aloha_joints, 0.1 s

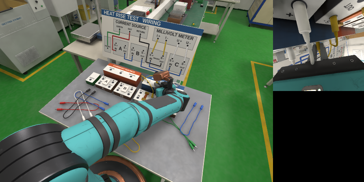R joints 35 -3 125 80 60 -115, 644 -183 895, 78 49 -39, -54 84 0, 12. Camera 67 -167 1484, 64 13 -76, 21 -98 2
[0.619, -0.054, 2.182, 1.396, 1.044, -2.005, 0.11]

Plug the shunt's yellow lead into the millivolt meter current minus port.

[0.617, -0.054, 2.181, 1.385, 1.037, -1.995, 0.00]
